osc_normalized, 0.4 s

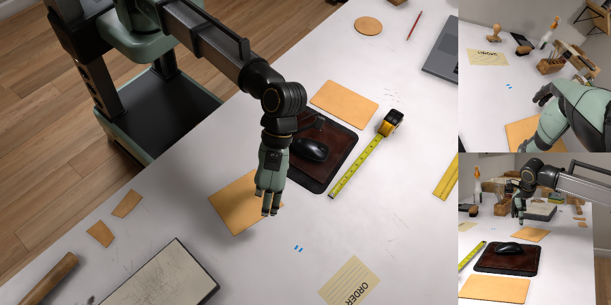R 812 -242 75, 0 0 -100, 51 -86 0, 80, tips 15 -1 124, 24 94 126, 6 95 125, -10 40 66. Camera 991 -570 844, -36 38 -85, 73 69 -1

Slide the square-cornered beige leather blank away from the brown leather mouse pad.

[0.035, 0.008, -0.259, 0.000, 0.002, -0.019, -0.67, 0.000, 0.000, 0.000, 0.000, 0.000, 0.000, 0.000, 0.000, 0.000, 0.000, 0.000, 0.000]
